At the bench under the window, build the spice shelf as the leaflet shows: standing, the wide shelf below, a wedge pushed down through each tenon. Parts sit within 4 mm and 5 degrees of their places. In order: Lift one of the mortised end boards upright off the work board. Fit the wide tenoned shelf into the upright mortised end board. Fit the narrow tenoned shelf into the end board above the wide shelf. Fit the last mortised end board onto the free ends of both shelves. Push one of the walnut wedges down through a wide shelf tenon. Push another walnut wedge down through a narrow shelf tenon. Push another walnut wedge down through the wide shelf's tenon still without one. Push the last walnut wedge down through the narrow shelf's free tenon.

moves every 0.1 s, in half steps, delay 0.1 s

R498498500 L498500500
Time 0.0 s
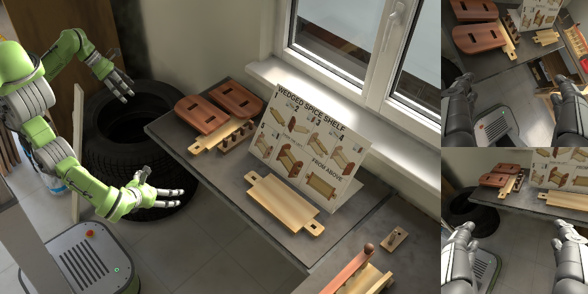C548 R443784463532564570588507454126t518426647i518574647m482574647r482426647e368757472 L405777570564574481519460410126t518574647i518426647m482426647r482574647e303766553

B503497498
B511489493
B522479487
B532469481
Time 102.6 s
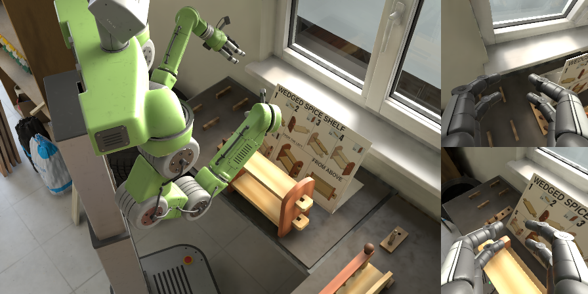C548 R526771523503571571600494502036t518474646i518526647m482526647r482474646e470760435 L505768610567572518535491407044t518530647i518470647m482470647r482530646e434757537

hold
hold
hold
hold
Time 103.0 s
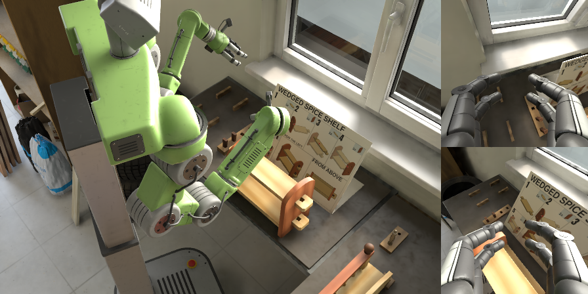C548 R529771521501571571600494504036t518474646i518526647m482526647r482474646e475760432 L506768608566572519537491407044t518530647i518470647m482470647r482530646e436757533

hold
hold
hold
hold
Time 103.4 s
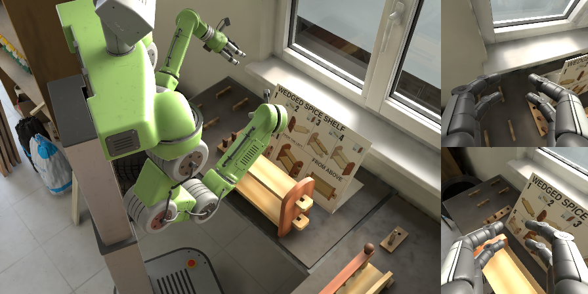C548 R528770522501571570600494504036t518474646i518526647m482526647r482474646e475760432 L505768609567572519537490407044t518530647i518470647m482470647r482530646e436757533

hold
hold
R494500503498498500500i500499500m500499500
R482508518492492497500t500504501i500494500m500494500r500504501
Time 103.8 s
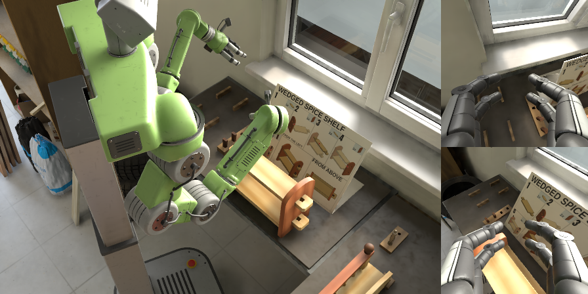C548 R529771521501571571600494504036t518474646i518526647m482526647r482474646e475760432 L506768608567572519537491407044t518530647i518470647m482470647r482530646e436757533

R465520538483486494500
R449536558473478489500t500504500r500504500
R435552569465472486500i500497499m500497499
R433568571461468485500t500506498i500491497m500491497r500509497
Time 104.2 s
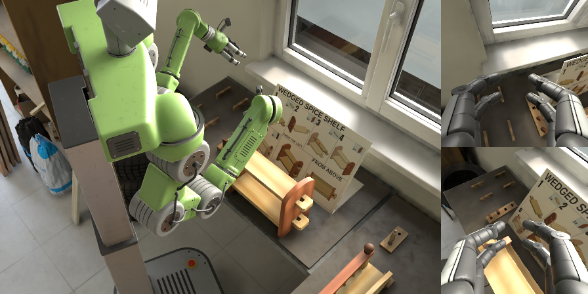C548 R523774527499577564599492512028t518477647i518521647m482521647r482477647e478759438 L505768609567572519537491407044t518530647i518470647m482470647r482530646e436757533

R436578565459468485500t500502500i500499500m500499500r500502500
R443586558459468485500t500503499i500496499m500496499r500504499
R448592550459468487500t500499501i500504501m500504501r500498501
R450596548459468487500r500499501
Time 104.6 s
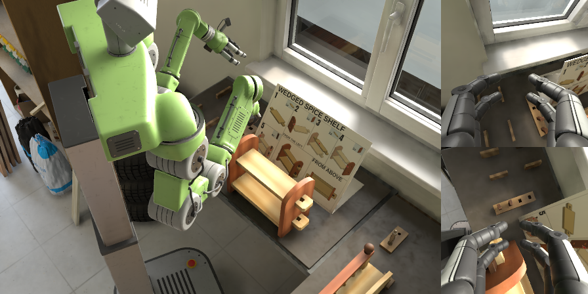C548 R509792542496594535591489541019t518481646i518516646m482517646r482481646e480756453 L505768609566572519537491407044t518530647i518470647m482470647r482530646e436757533

R452598547459468487500m500503501
R457598543463470488500
R464592536469476490500
R478578518483486494500e493502558 Le500498502
